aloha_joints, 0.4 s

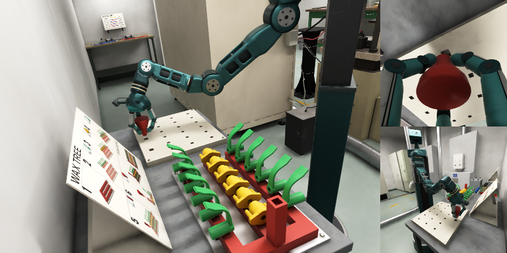R joints -27 46 71 29 -88 134, 564 308 925, 5 0 -100, -18 -98 0, 26, tips 0 -21 152, 18 10 152, -19 11 152. Torso joints 644. Base. Camera -58 1035 1369, 43 -78 -44, -90 -43 -13
[-0.480, 0.805, 1.241, 0.511, -1.543, 2.331, 0.18, 0.000, -0.021, 0.152, 0.018, 0.010, 0.152, -0.019, 0.011, 0.152, 0.644, 0.000, 0.000, 0.000]

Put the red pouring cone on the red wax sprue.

[-0.603, 0.755, 1.430, 0.472, -1.653, 1.989, 0.08, 0.000, -0.005, 0.145, -0.003, -0.001, 0.141, -0.003, 0.002, 0.143, 0.644, 0.000, 0.000, 0.000]
